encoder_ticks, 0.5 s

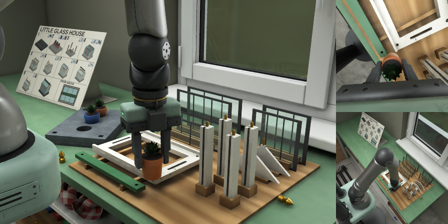R joints 18 30 8 143 -32 8 -48, 342 -56 872, 0 -1 -100, 93 -37 0, 46. Torso joints 587. Camera -118 -582 1209, 66 68 -32, 72 -69 0
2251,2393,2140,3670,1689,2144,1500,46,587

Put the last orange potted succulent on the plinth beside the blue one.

2034,2366,2178,3621,1810,2220,1698,37,587
